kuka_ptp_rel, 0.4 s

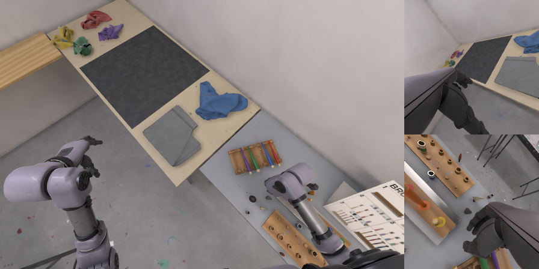R joints -31 25 123 29 -91 -116, 215 -375 874, 33 -35 -88, -55 69 -48, 22, tips 15 28 124, 22 65 126, 5 65 125, -11 40 66, -27 37 59. L joints 7 16 135 15 -103 12, 440 311 1122, 0 0 -100, -100 0 0, 96, tips 15 12 123, 26 -105 124, 5 -106 125, -16 -106 122, -40 -102 103. Torso joints 597. Base. Head -14 68. Camera 216 -14 1685, 37 -9 -93, -23 -97 0

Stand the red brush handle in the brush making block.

R: PTP_REL {A1 10.53, A2 10.13, A3 -12.06, A4 26.73, A5 -0.48, A6 1.32}
R: GRIP(21.9)
